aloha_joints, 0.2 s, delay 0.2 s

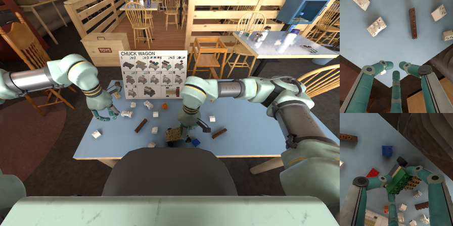R joints 82 27 -87 125 -134 115 141, 373 -77 822, 0 0 -100, -14 99 0, 47, tips 0 -18 140, 37 10 145, -36 6 145. L joints 98 58 -98 120 -120 105 -74, 420 280 861, 0 0 -100, -23 -97 0, 16, tips 0 16 146, 14 -8 146, -13 -8 147. Torso joints 264. Base. Head 0 52. Camera 101 1 1293, 62 0 -79, 0 -100 0
[1.703, 1.007, -1.710, 2.094, -2.100, 1.828, -1.297, 0.11, 0.000, 0.016, 0.146, 0.014, -0.008, 0.146, -0.013, -0.008, 0.147, 1.432, 0.474, -1.511, 2.185, -2.347, 2.011, 2.469, 0.33, 0.000, -0.018, 0.140, 0.037, 0.010, 0.145, -0.036, 0.006, 0.145, 0.264, 0.000, 0.000, 0.000, -0.001, 0.901]

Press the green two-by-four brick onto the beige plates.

[1.703, 1.007, -1.710, 2.094, -2.100, 1.828, -1.297, 0.11, 0.000, 0.016, 0.146, 0.014, -0.008, 0.146, -0.013, -0.008, 0.147, 1.419, 0.475, -1.520, 2.184, -2.360, 2.002, 2.471, 0.22, 0.000, -0.018, 0.140, 0.009, 0.005, 0.136, -0.008, 0.005, 0.136, 0.264, 0.000, 0.000, 0.000, 0.002, 0.900]
